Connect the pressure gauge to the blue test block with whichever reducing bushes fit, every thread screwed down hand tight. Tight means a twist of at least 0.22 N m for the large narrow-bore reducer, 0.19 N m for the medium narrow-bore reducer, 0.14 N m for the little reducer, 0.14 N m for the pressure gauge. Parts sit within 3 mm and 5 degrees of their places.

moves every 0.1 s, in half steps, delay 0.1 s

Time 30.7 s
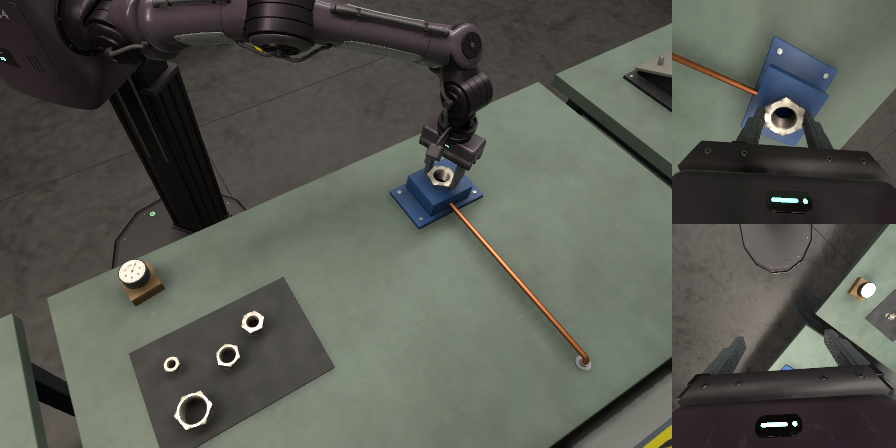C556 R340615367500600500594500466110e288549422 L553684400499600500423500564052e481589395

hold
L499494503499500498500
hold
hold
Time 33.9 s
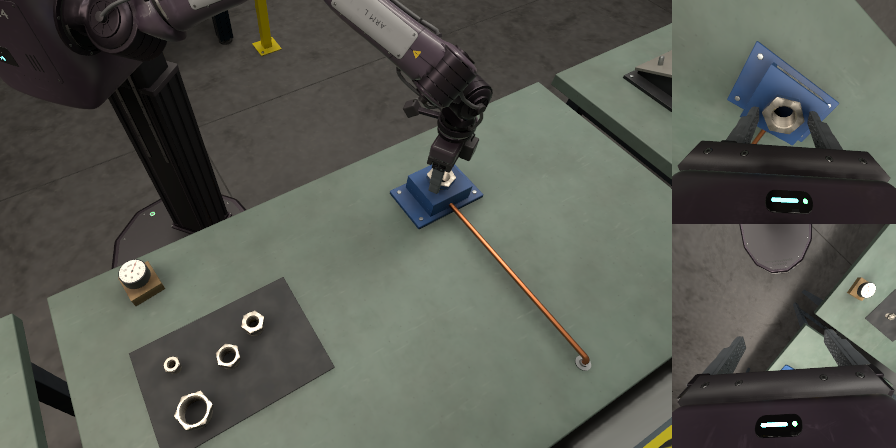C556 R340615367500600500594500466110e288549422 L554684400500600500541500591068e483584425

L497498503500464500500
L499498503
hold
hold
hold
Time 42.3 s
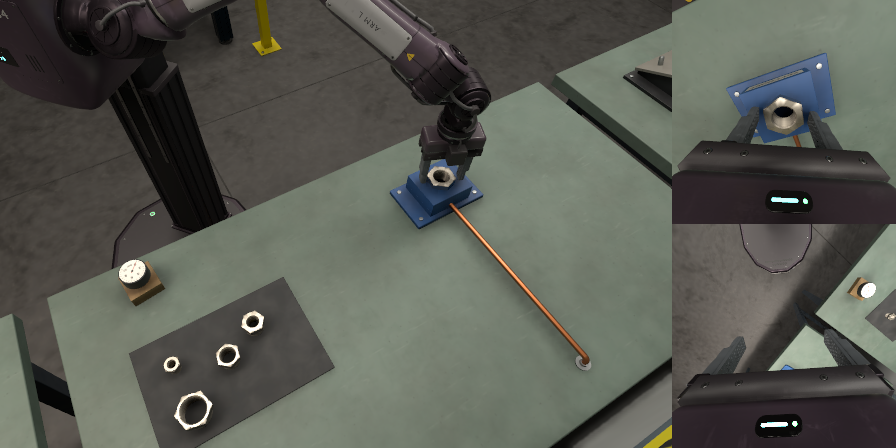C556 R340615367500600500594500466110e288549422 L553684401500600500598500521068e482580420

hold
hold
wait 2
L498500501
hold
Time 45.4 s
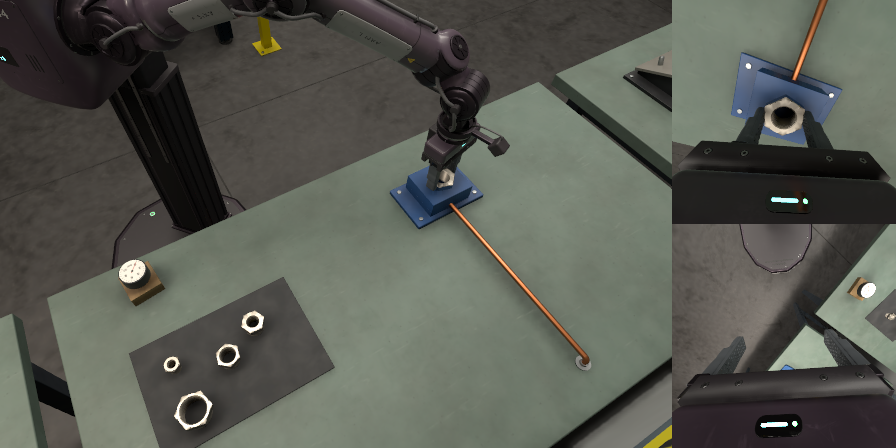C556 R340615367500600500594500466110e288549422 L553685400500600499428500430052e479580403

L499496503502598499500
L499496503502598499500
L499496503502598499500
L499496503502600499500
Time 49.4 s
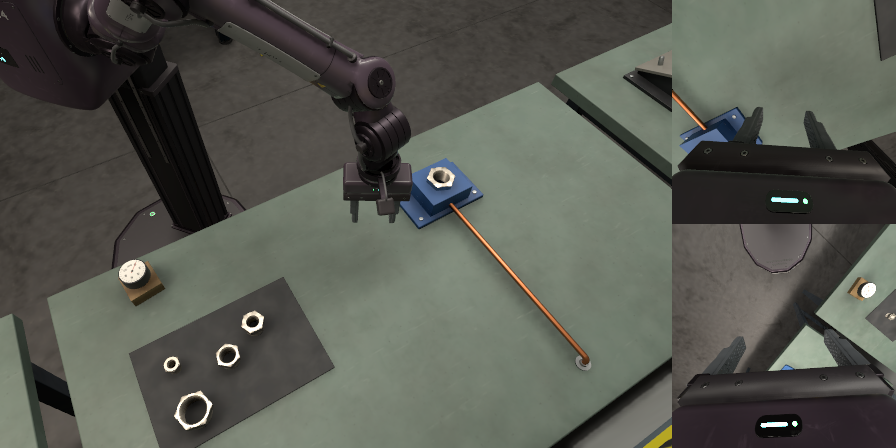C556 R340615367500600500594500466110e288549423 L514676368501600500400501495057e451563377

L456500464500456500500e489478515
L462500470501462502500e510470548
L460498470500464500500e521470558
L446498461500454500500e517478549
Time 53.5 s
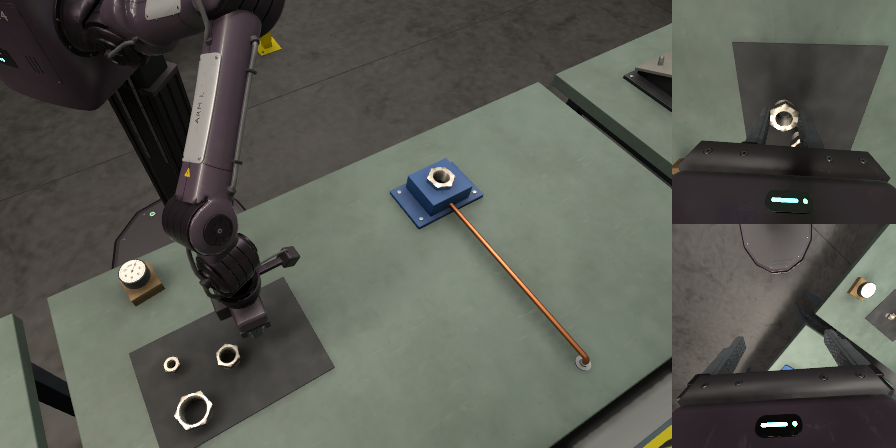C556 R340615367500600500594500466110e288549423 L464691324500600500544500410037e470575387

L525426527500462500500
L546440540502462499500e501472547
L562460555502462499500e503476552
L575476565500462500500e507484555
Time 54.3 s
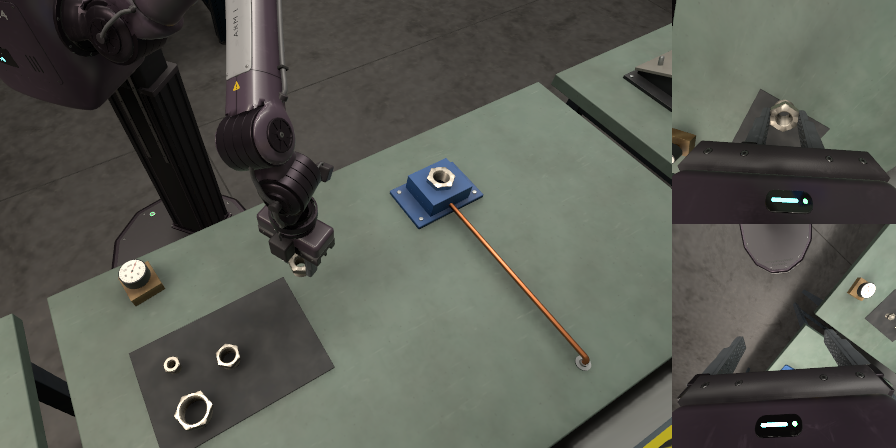C556 R340614367500600500594500466110e288549422 L487671344500600500586500448037e472565411

L579496570501462497500
L579498570501462497500
L579498570500462500500
L579496570500464500500
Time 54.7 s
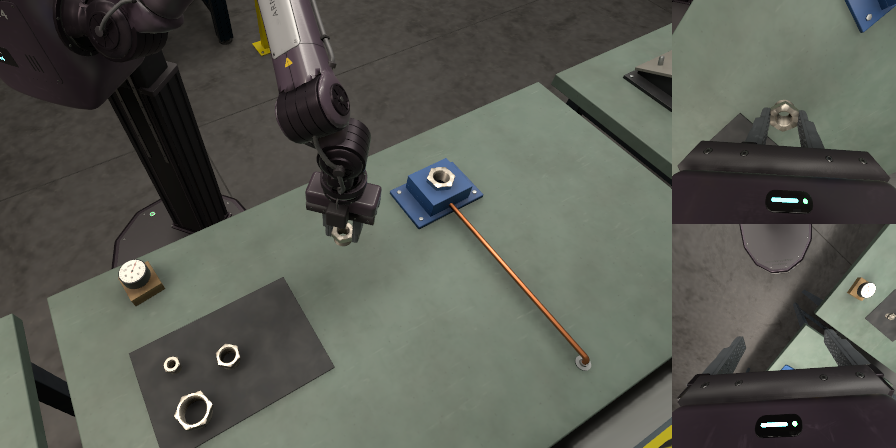C556 R340615367500600500594500466110e288549422 L505671360500600500597500476037e473565420

L579496570500464500500
L579496570499462498500
L578496568499462498500
L578496568500462500500
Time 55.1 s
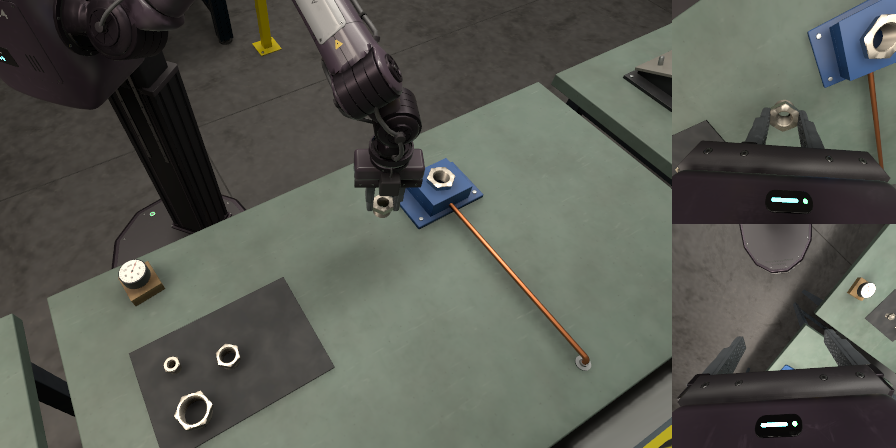C556 R340615367500600500594500466110e288549422 L523671375500600500600500505037e474567426

L579498570500462500500
L578500568502462499500
L572502564502462499500
L563504557499464498500
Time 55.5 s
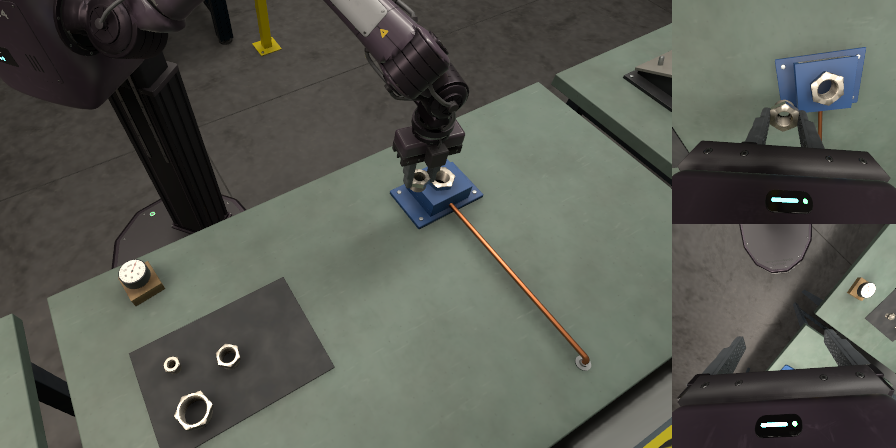C556 R340615367500600500594500466110e288549422 L539671388500600500595501531037e478572426

L547508544499472498500
L531512531499480498500
L517512517500488500500
L507510508
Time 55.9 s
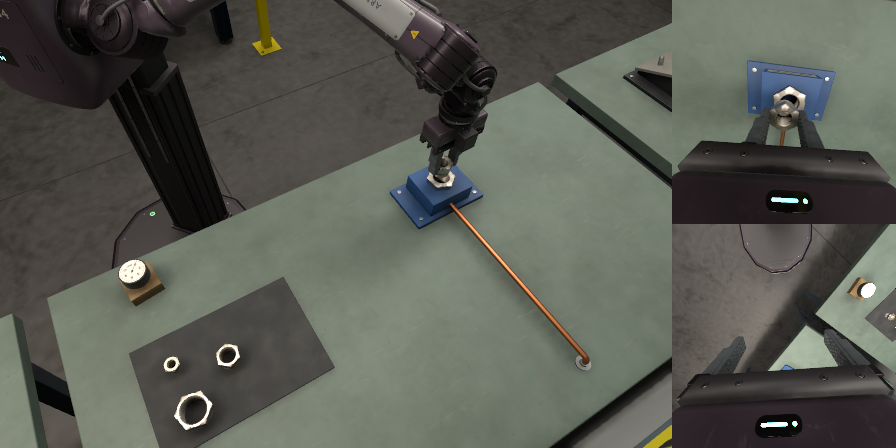C556 R340614367500600500594500466110e288549422 L553674399500600499584500554037e481579425

hold
hold
hold
hold
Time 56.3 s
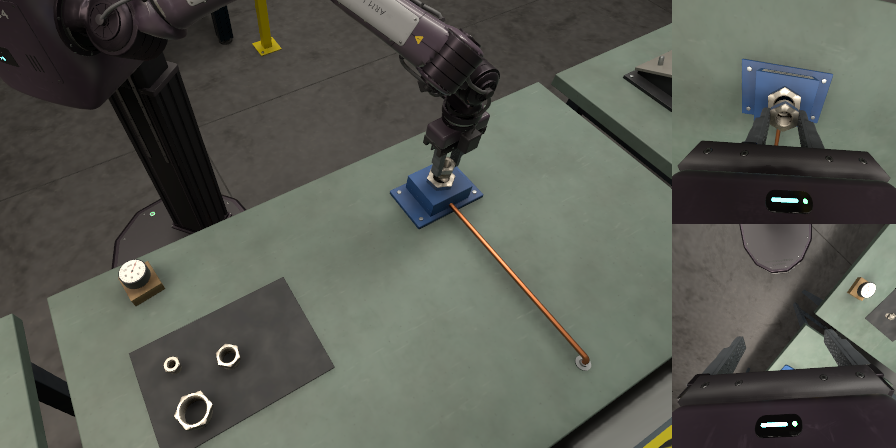C556 R340615367500600500594500466110e288549422 L554675400500600500583500556037e482580424

L498504505
L498510505
L497510503
L497508503
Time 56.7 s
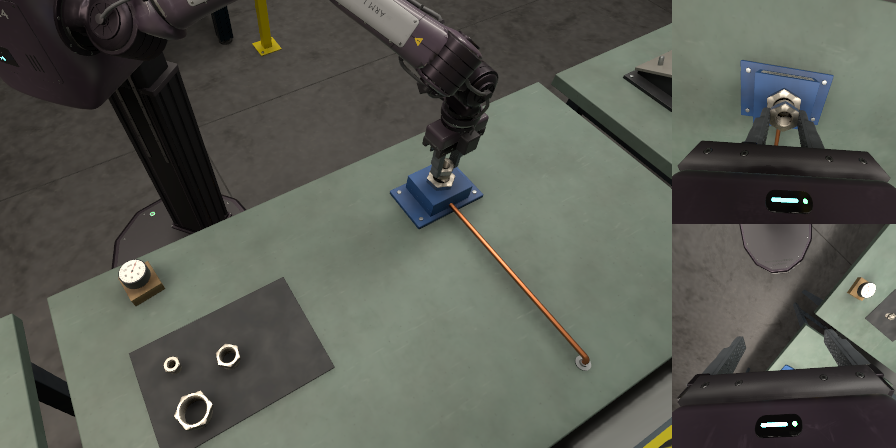C556 R340615367500600500594500466110e288549422 L554677401500600500583500556037e482581425

L496508501
L496506501
L499506503
L499506503
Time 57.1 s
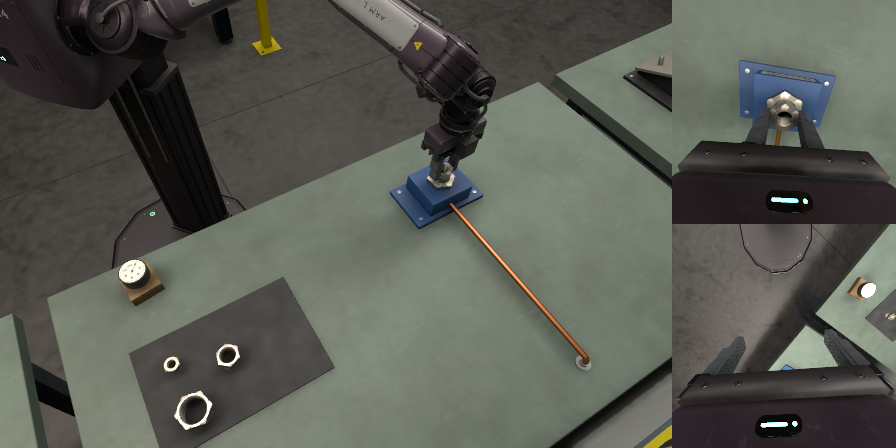C556 R340615367500600500594500466110e288549422 L553679400500600500583500556037e483582425

L499504503
hold
L498500505499500498500
hold
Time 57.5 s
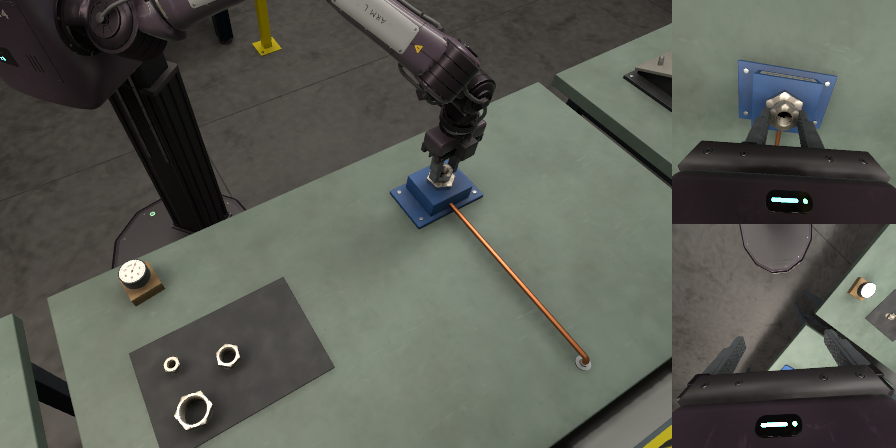C556 R340615367500600500594500466110e288549422 L554680400500600500583500556037e483583425

hold
L497500503500544500500
L497500503500588500500
L497500503500600500500
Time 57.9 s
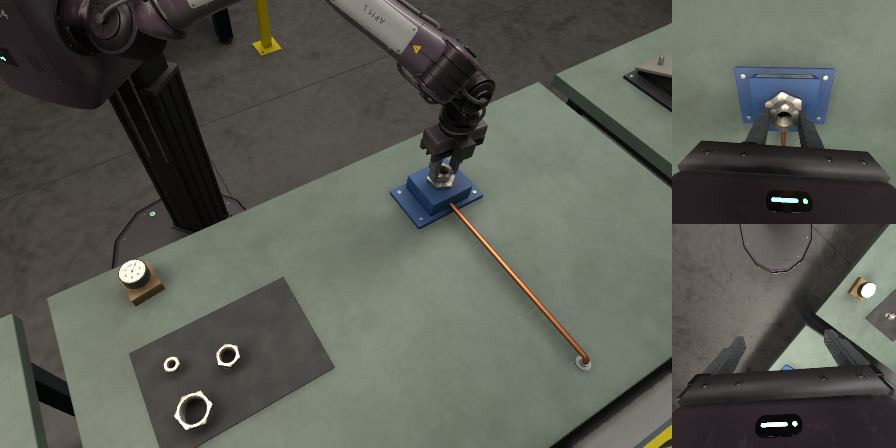C556 R340615367500600500594500466110e288549422 L554680400500600500594500535037e483582424

L497500503500600500500
L498500505500602500500
L498500505500602500500e491484471
L498500505500602500500
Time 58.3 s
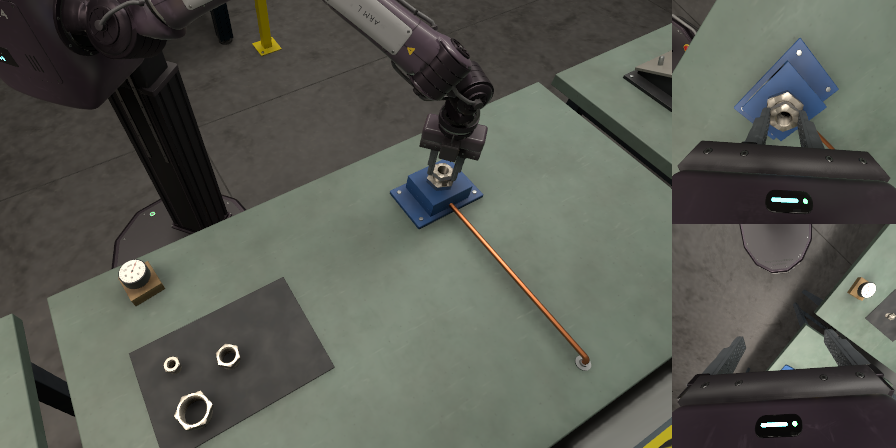C556 R340615367500600500594500466110e288549422 L553681400500600500591500459037e481578420

L498500505500600500500
L498500505500600500500
L498500505500602500500
L500500504500602500500
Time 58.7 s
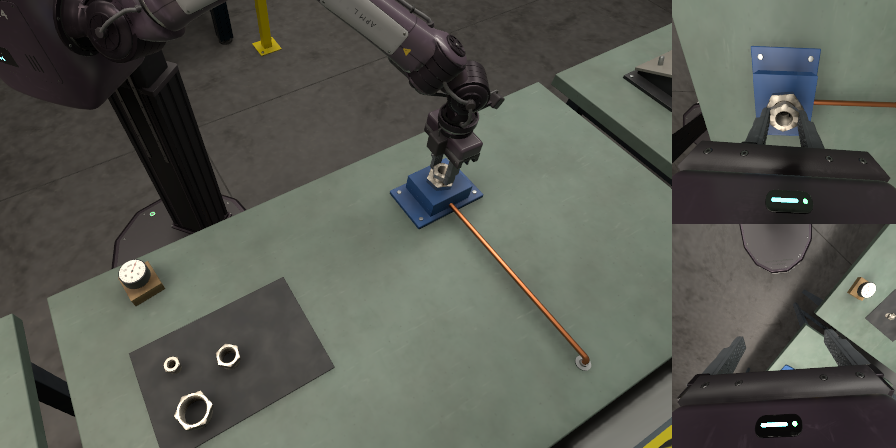C556 R340615367500600500594500466110e288549422 L553681400500600500536500407037e479575415

L500500504500600500500
L500500504500602500500
L500500504500602500500
L500500504500600500500
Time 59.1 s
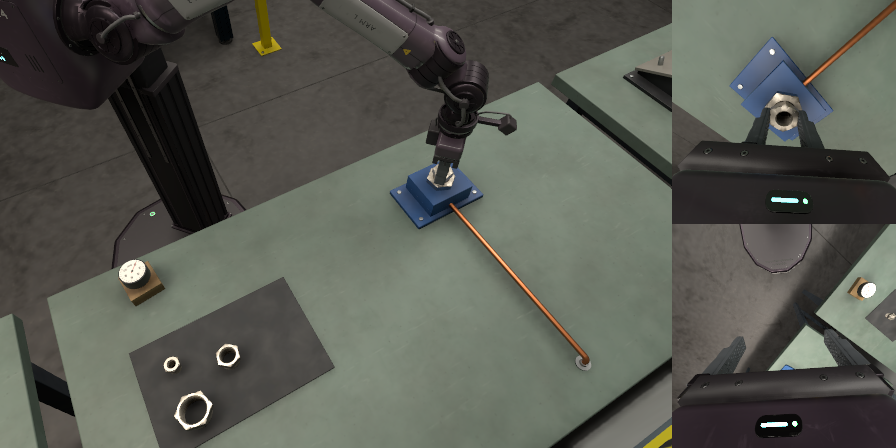C556 R340615367500600500594500466110e288549422 L553681401500600500460500408037e478575410

L500498504500600500500
L500498504500602500500
L500498504500602500500
L500498504500600500500
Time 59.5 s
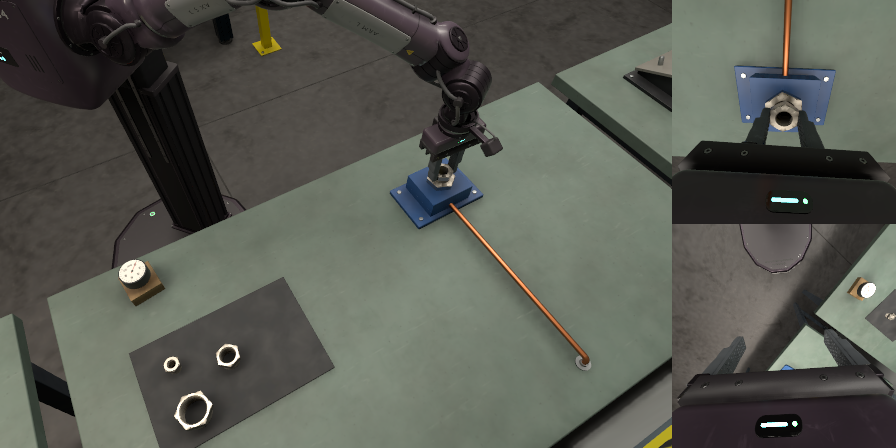C556 R340615367500600500594500466110e288549422 L553681401500600500407500463037e478577404

L501498502500600500500
L501498502500600500500
L499498503500594500500
L499498503500558500500
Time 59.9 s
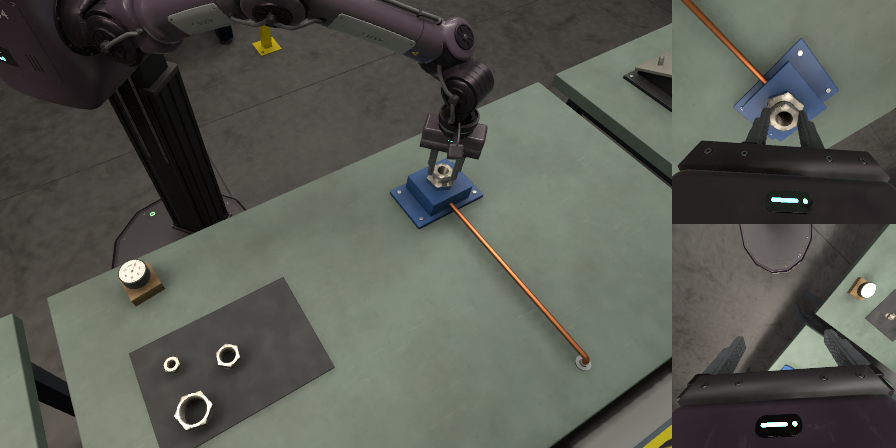C556 R340615367500600500594500466110e288549422 L554681401500600500408500538037e479581400

hold
hold
L499500503500500500514
hold
hold
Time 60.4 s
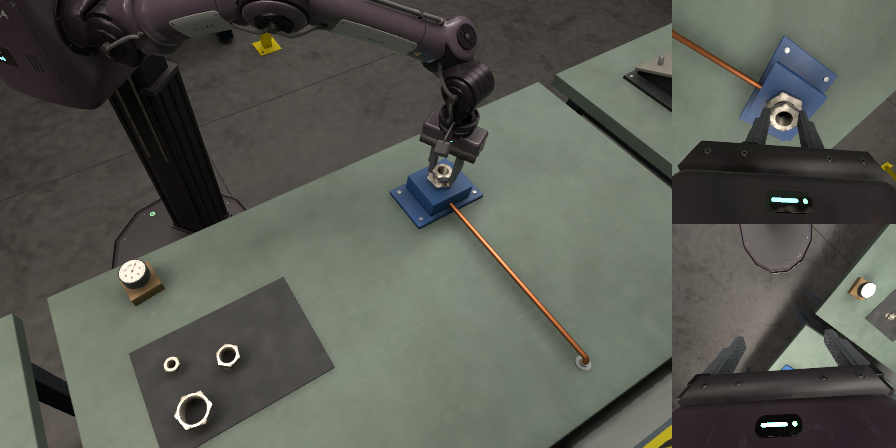C556 R340615367500600500594500466110e288549422 L554681401500600500415500553037e479583399

hold
L499498503500492500500
L497496503500456500500
L496496501499416498500
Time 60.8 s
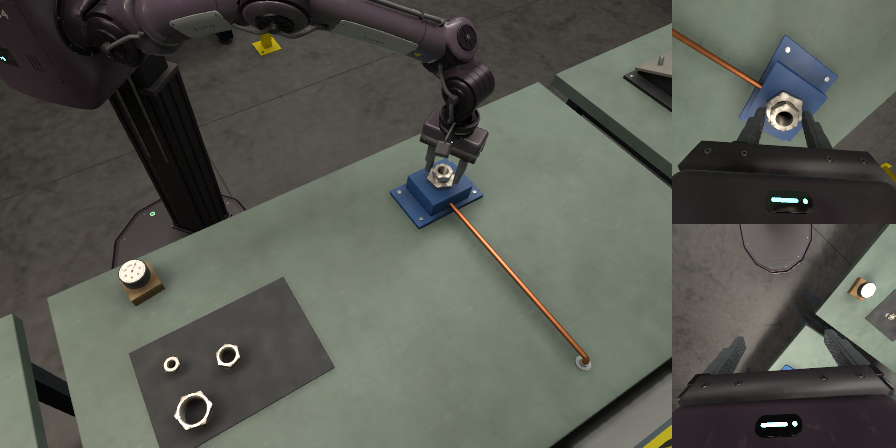C556 R340615367500600500594500466110e288549422 L554681401500600500414500551051e480583399

L496496501499398498500
L499496503500396500500
L499496503500398500500
L499496503500398500500
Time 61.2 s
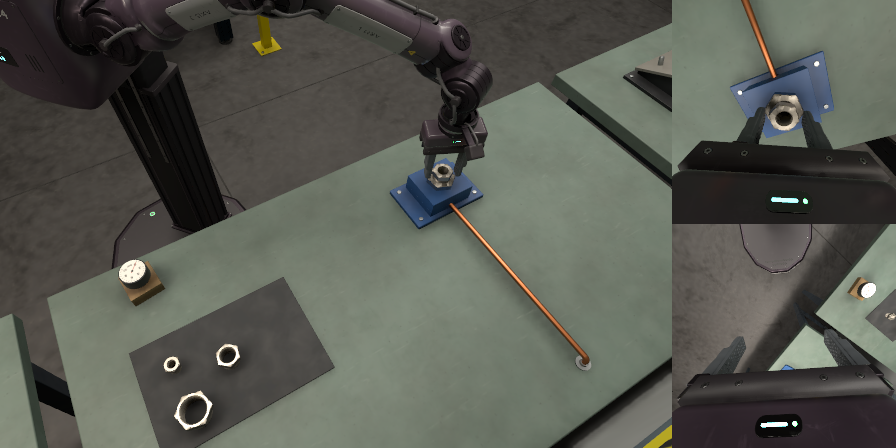C556 R340615367500600500594500466110e288549422 L553681401500600500400500491051e479578403

L498496501500396500500
L498496501499396498500
L499496503499396498500
L499496503500398500500
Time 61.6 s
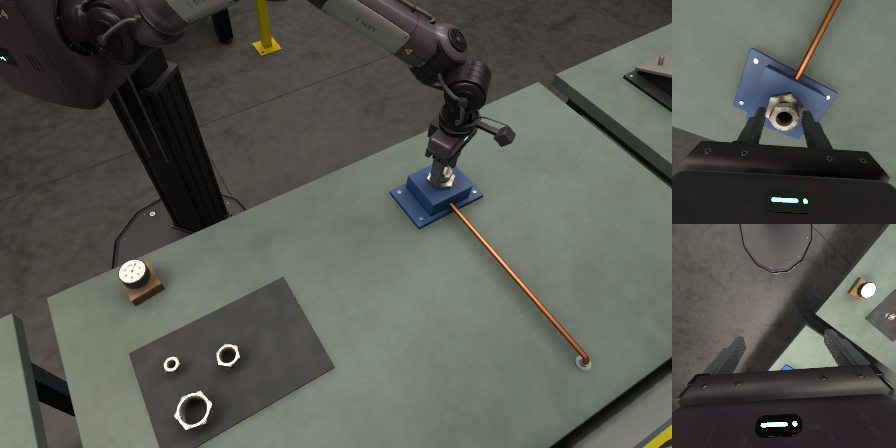C556 R340615367500600500594500466110e288549422 L554680401500600500437500422051e478575408

L499496503500398500500
L498496501500396500500
L499498503500396500500
L499498503500398500500
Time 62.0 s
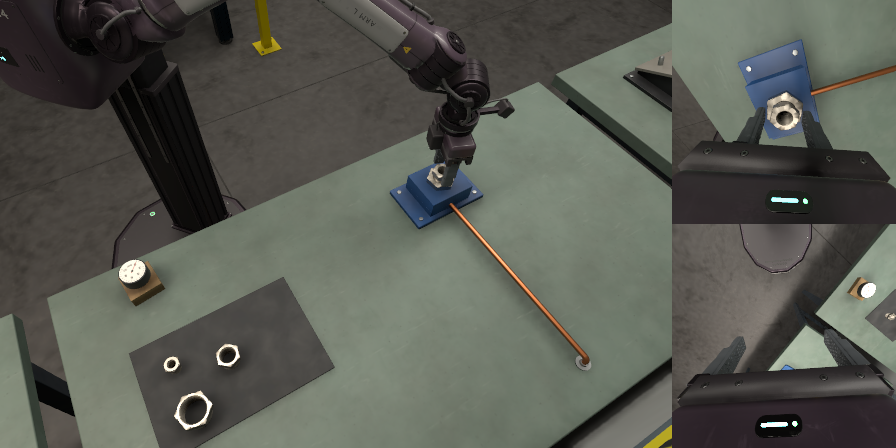C556 R340615367500600500594500466110e288549422 L553680401500600500523500403051e479574414

L499498503500398500500
L499498503500398500500
L499498503500398500500e506514510
L498498501500396500500
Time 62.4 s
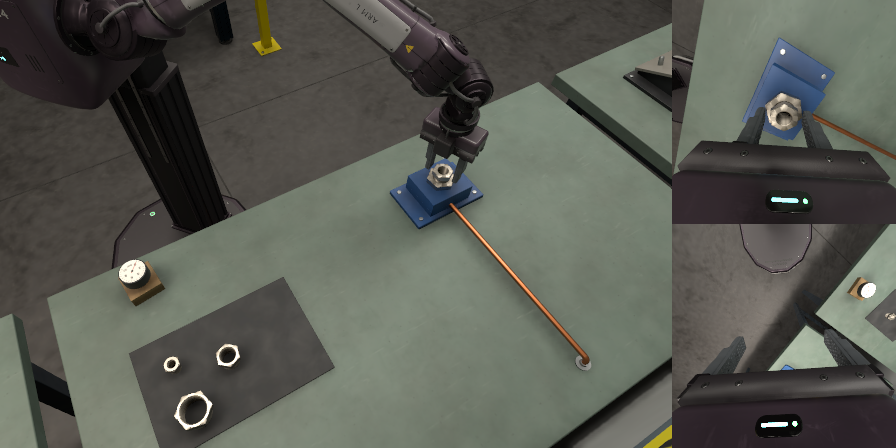C556 R340615367500600500594500466110e288549422 L553680401500600500586500449051e480576420

L499498503500396500500
L499498503500398500500
L499500503500398500500
L496500501500396500500
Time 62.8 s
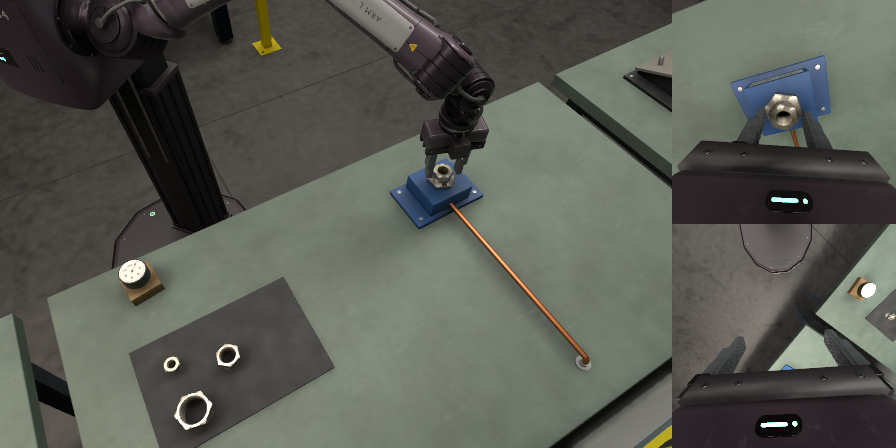C556 R340615367500600500594500466110e288549422 L554680401500600500596500526051e482580423

L498498501500396500500
L499498503500398500500
L499498503500398500500
L497498503500404500500
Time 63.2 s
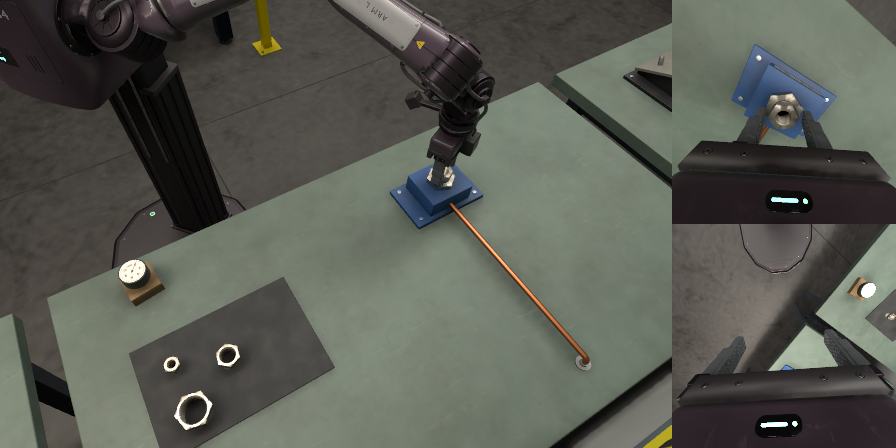C556 R340615367500600500594500466110e288549422 L554680401501600500556500583051e484586427

L497498503500442500500
L499498503500482500500
hold
hold
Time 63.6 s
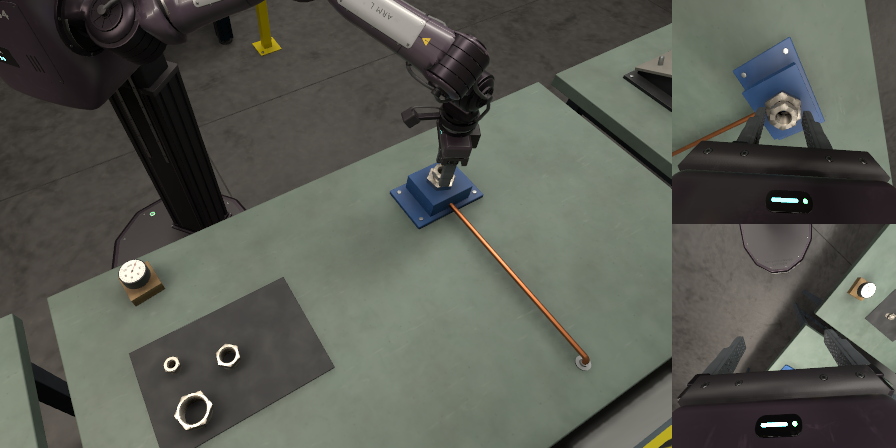C556 R340615367500600500594500466110e288549422 L553680401500600500504500600051e485589429

L497498503500500500460
L497498503500500500460
L499498503500500500460
hold
L499500503500500500460
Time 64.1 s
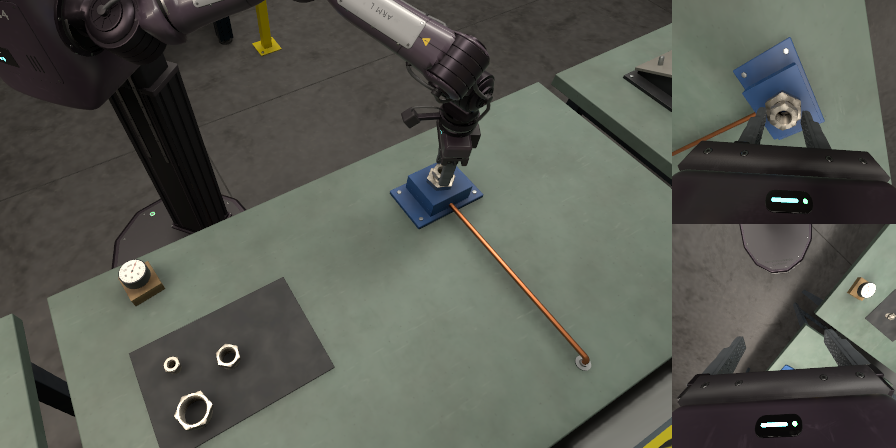C556 R340615367500600500594500466110e288549422 L554680401500600500503500600041e485589428

hold
L497500503500508500500
L497500503500546500500
L497500503500584500500
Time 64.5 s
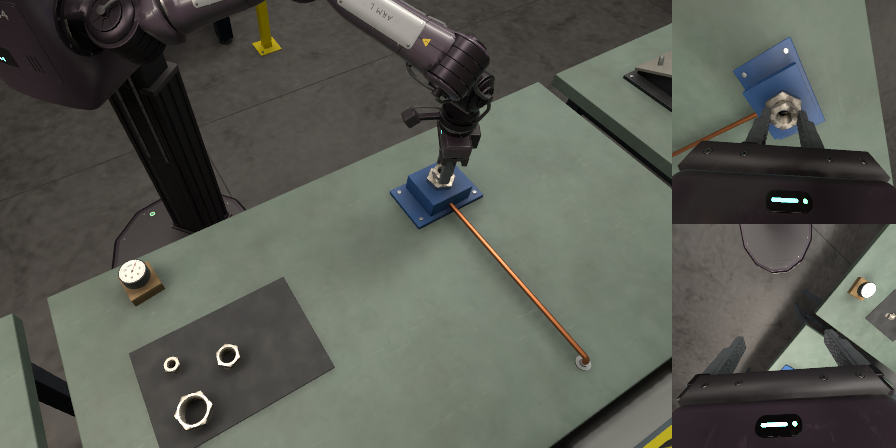C556 R340615367500600500594500466110e288549422 L554680401500600500506500600037e485589428

L497500503500600500500e493472481
L497500503500604500500
L497500503500606500500
L497500503500606500500
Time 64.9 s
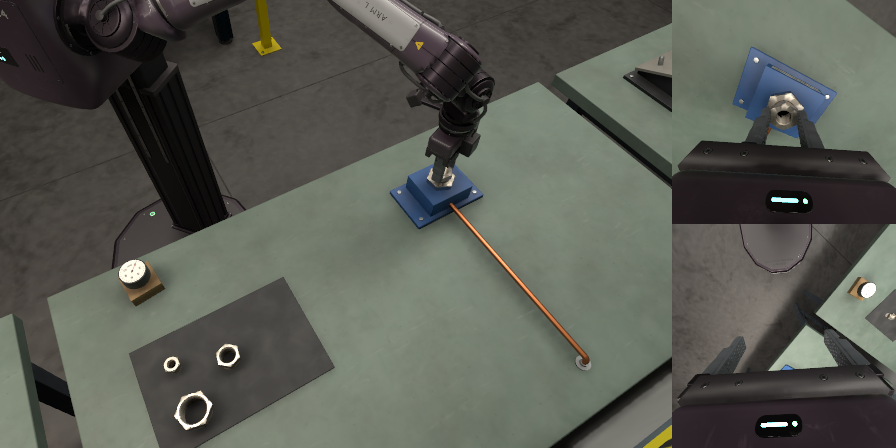C556 R340615367500600500594500466110e288549422 L554680400501600500570500572036e483583426

L500500504500606500500
L500500504500604500500
L500500504500604500500
L500500504502606499500
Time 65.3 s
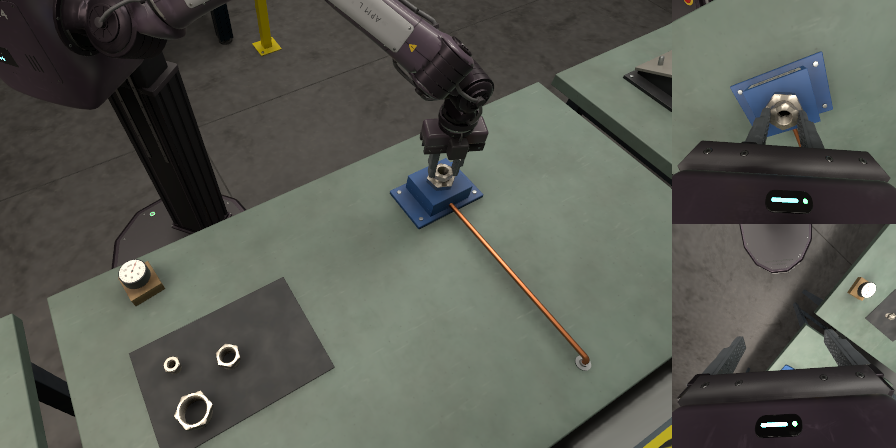C556 R340615367500600500594500466110e288549422 L553680400501600499600500509036e481579422

L500500504502606499500
L500500504502604499500
L500498504502604499500
L500498504502604499500
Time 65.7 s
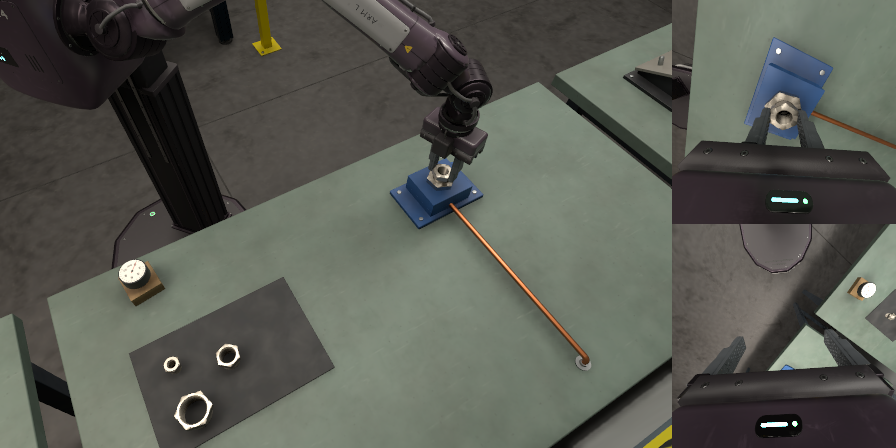C556 R340615367500600500594500466110e288549422 L553680400500600499568499427036e480575418

L500498504502604499500
L500498504502604499500
L500498504502604499500
L500498504502604499500
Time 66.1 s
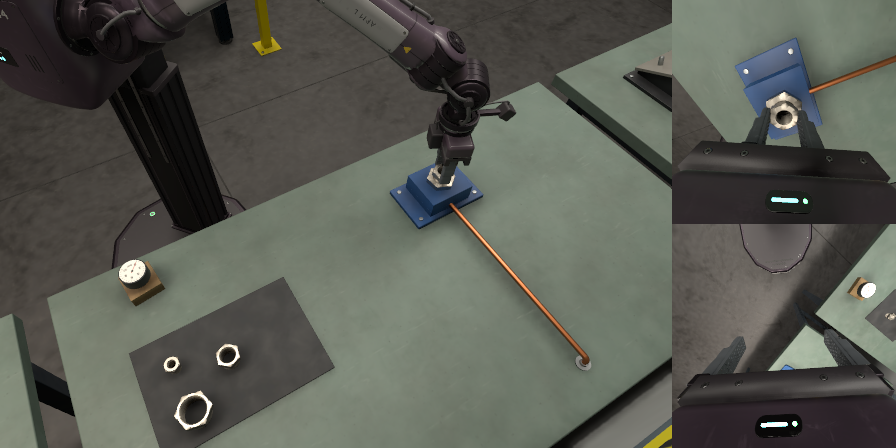C556 R340615367500600500594500466110e288549422 L553680400500600499495499400036e479574412

L500498504501604497500
L500498504501606497500
L500498504502604499500e501520465
L499498503502604499500
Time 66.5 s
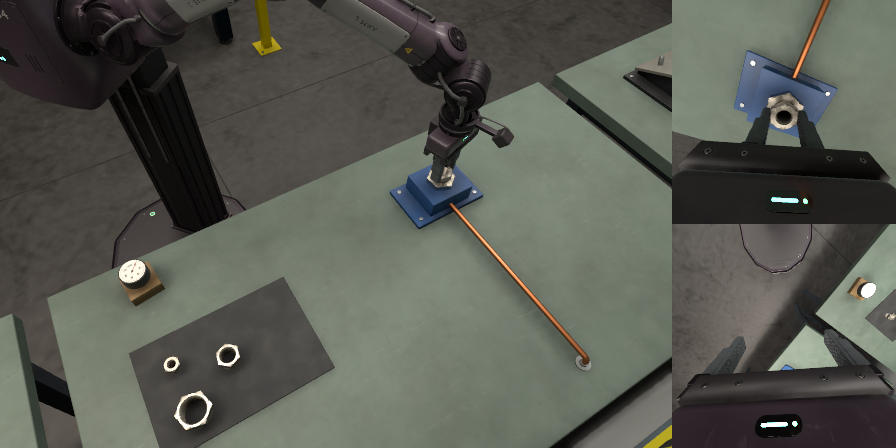C556 R340615367500600500594500466110e288549422 L553680401500600499431499427037e478575407

L499498503501604497500
L499498503501604497500
L499498503501604497500
L499498503499596498500
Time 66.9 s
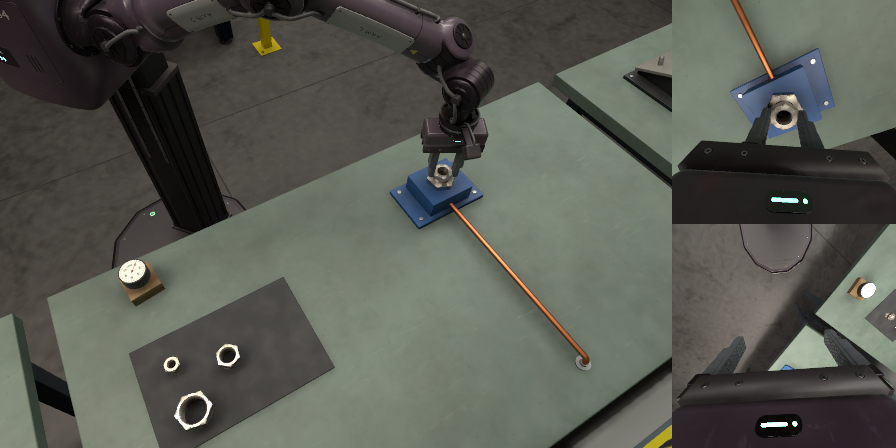C556 R340614367500600500594500466110e288549423 L553680401500600500400500499036e479580401

L499498503499558498500
L499498503499520498500
hold
hold
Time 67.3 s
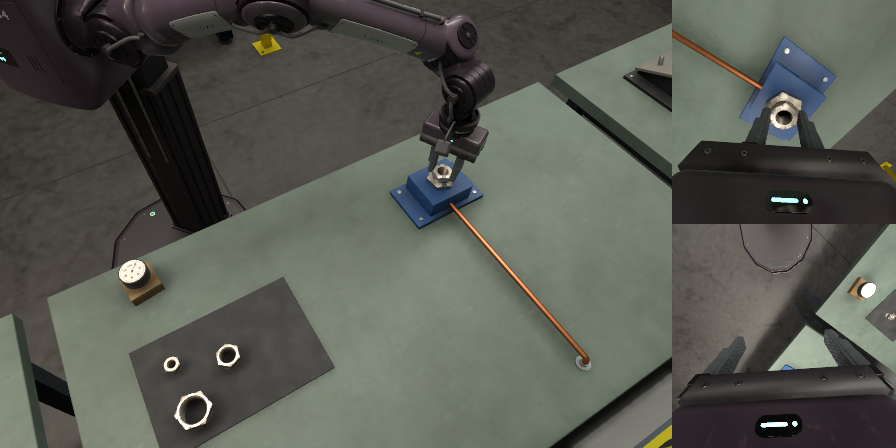C556 R340615367500600500594500466110e288549423 L553680401500600500415500553036e479583398

L499498503499498498514
hold
hold
hold
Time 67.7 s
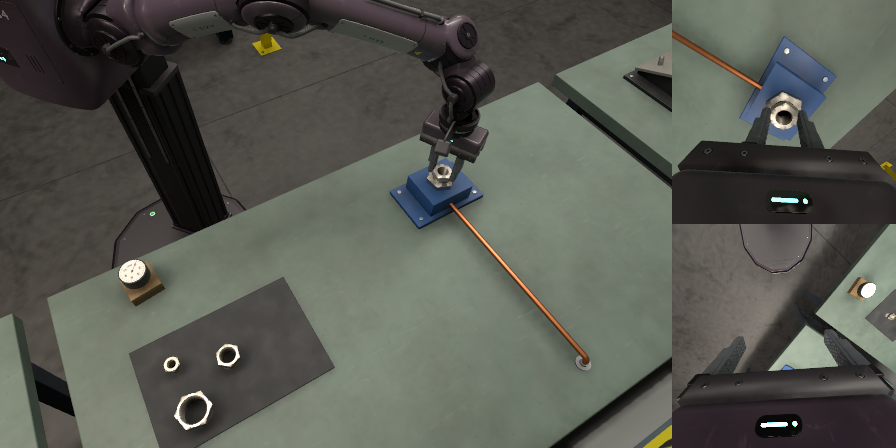C556 R340615367500600500594500466110e288549423 L553680401500600500415500553036e479583398

hold
hold
L499498503500492500500
L499498503500456500500
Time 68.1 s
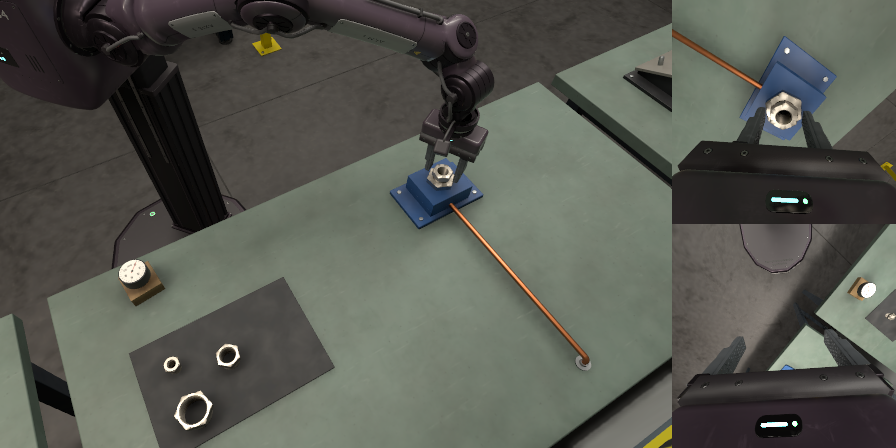C556 R340615367500600500594500466110e288549422 L553680401500600500415500552050e479583398

L499498503500416500500
L496498501500400500500
L499498503499398498500
L499498503499396498500
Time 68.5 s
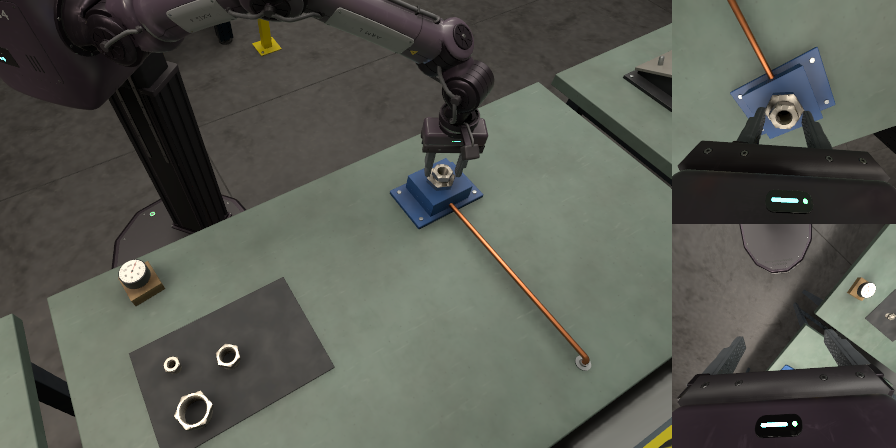C556 R340615367500600500594500466110e288549422 L553680401500600500400500492050e479579401

L499498503500396500500
L499498503500398500500
L499498503499396498500
L499498503499396498500
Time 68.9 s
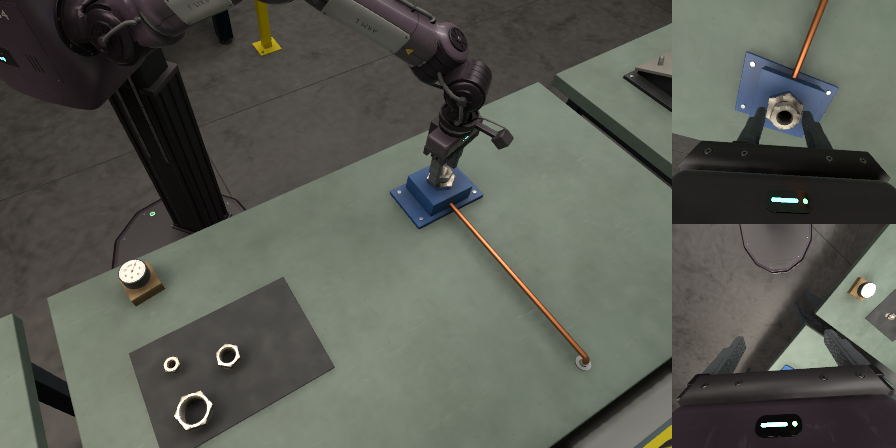C556 R340615367500600500594500466110e288549422 L554680401500600500437500422050e478576407

L498498501500398500500
L499498503500398500500
L499498503500396500500
L499498503500396500500
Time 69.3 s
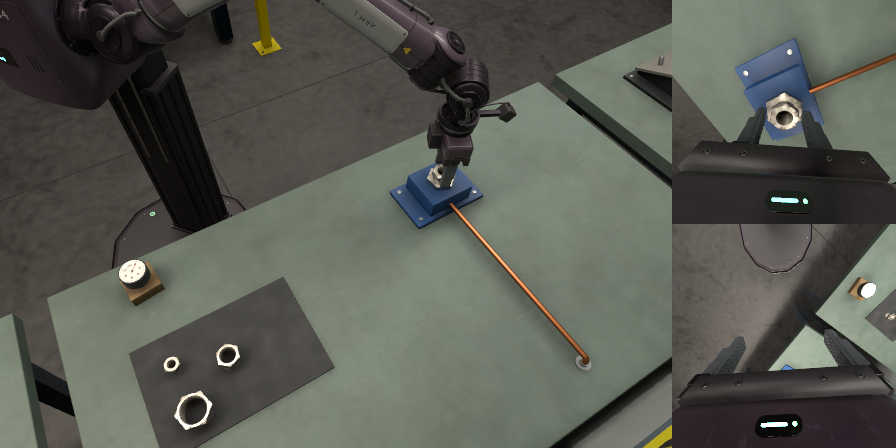C556 R340615367500600500594500466110e288549422 L554680401500600500502500400050e479575412

L499498503500398500500
L499498503500398500500
L498498501500398500500
L499500503500396500500
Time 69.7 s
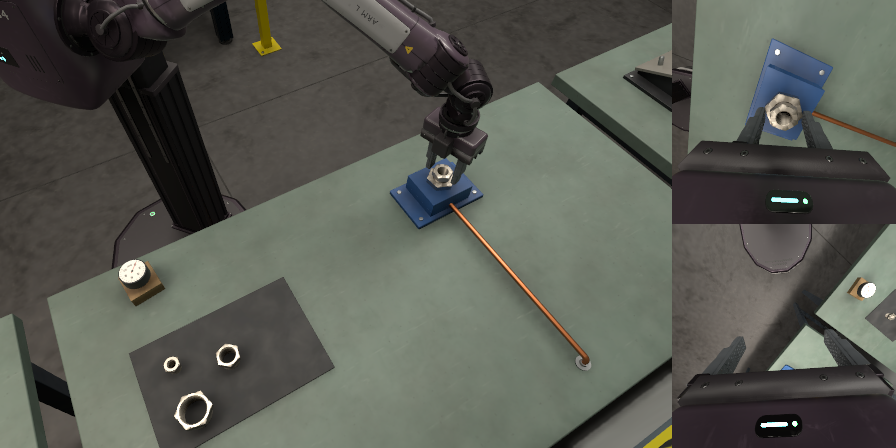C556 R340615367500600500594500466110e288549422 L554680401500600500580500440050e480576418

L499500503500396500500
L497498503500398500500e508516510
L498498501500398500500
L499498503500396500500
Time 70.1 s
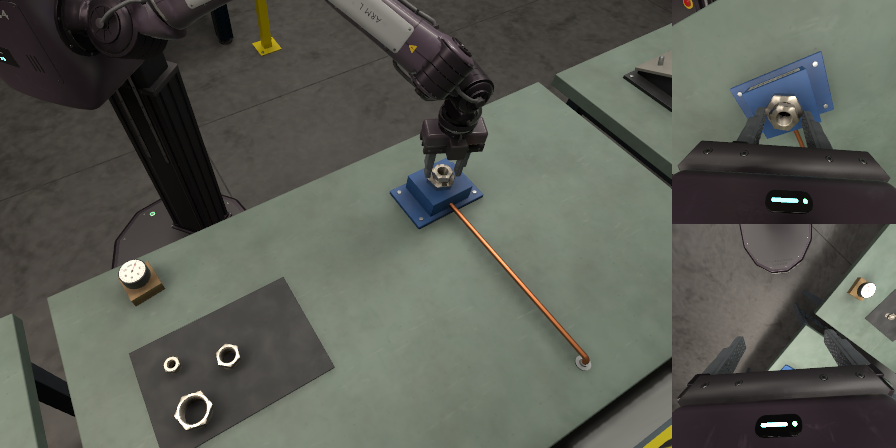C556 R340615367500600500594500466110e288549422 L554680401500600500599500516050e481579423

L499500503500396500500
L499498503500398500500
L498498501500398500500
L498498501500396500500
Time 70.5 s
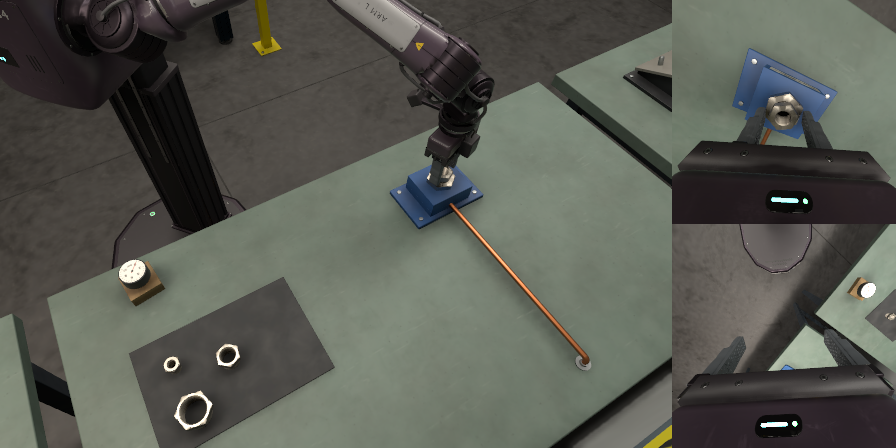C556 R340615367500600500594500466110e288549422 L554680401500600500564500576050e483584426

L497498503500404500500
L497498503500442500500
L499498503500482500500
L499498503
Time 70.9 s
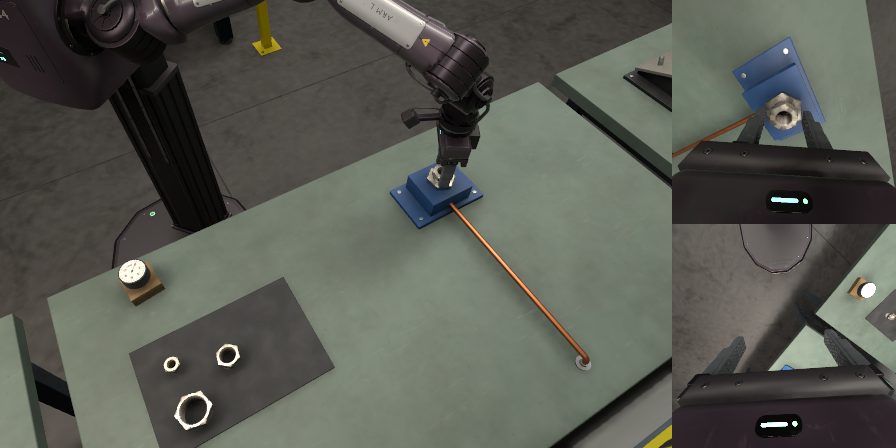C556 R340615367500600500594500466110e288549422 L553680401500600500503500600050e485589429

hold
L497498503500500500460
L499498503500500500460
L499498503500500500460
L499498503500500500460
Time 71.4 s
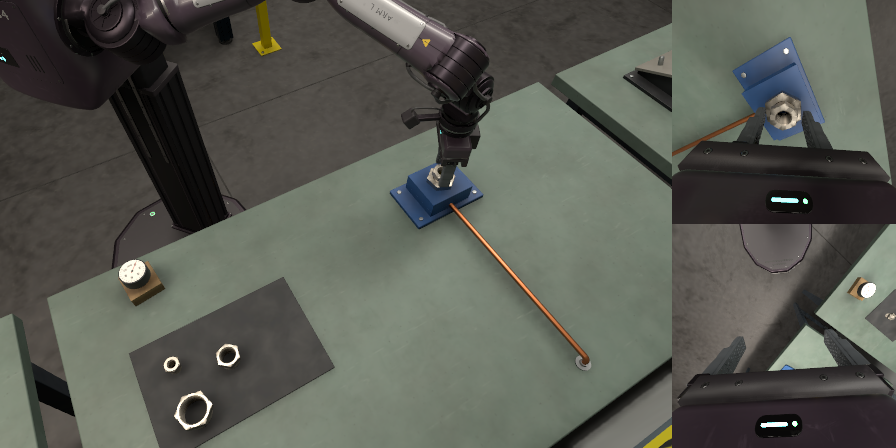C556 R340615367500600500594500466110e288549422 L554680401500600500503500600045e485589428

L497498503500500500490
L497498503500500500490
L497498503500508500490
L497498503500546500500
